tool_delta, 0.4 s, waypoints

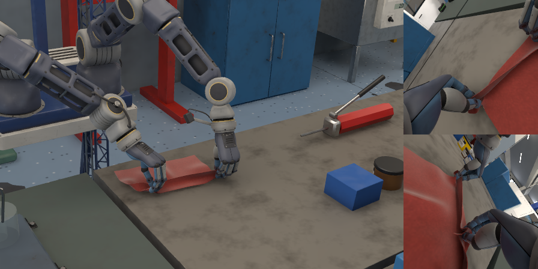R -77 803 1283, 10 98 -14, 92 -14 -37, 0, tips 13 37 102, 18 47 105, 3 46 105, -10 43 102. L 87 800 1350, -13 97 20, -41 -24 88, 0, tips 14 -33 105, 16 -41 105, 4 -41 106, -11 -40 102. Camera 1720, 2 45 89, 100 -5 0

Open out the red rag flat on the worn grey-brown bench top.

R493507501499500508540t499475502i499519500m500519500r500523499 L497491497511498500529t499517499i502477500m499481499r500480500
